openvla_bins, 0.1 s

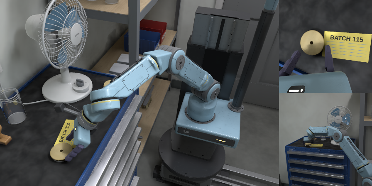R -229 150 830, -65 66 38, -18 -62 77, 72. Base. Camera 668, 2 -78 -62

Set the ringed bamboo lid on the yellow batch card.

124 130 129 128 128 128 254 128 128 128
